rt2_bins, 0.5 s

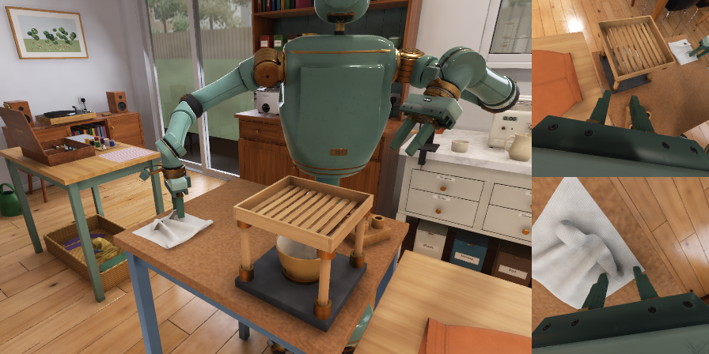R 277 -536 872, 0 0 -100, -88 -47 0, 45. L 530 39 1146, 25 -59 -77, -92 -39 0, 34. Base. Camera 1183 -274 1334, -93 2 -36, 2 100 -1

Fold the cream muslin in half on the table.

0 128 128 128 128 128 128 154 128 128 128 128 128 128 177 128 128 128
